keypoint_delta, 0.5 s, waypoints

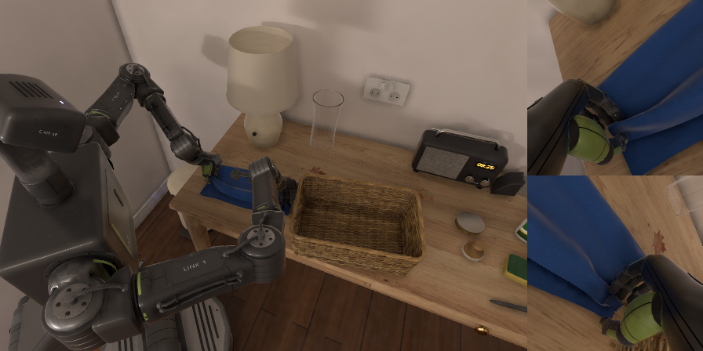R 38 834 638, 17 94 -29, 36 22 91, 32, tips 15 24 124, 20 73 125, 4 70 125, -13 70 121, -27 72 109. L -208 835 760, -7 99 -15, -40 -17 -90, 16, tips 16 -35 123, 21 -66 125, 4 -67 125, -13 -64 122, -28 -66 109. Camera 863, -2 73 68, 100 3 0

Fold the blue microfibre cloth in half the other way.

R493476499500501505497499497t500500500i501498501m500500500r500500500l500500500 L501476500494497487502502505t499509502i500498501m500499500r500496500l500496500
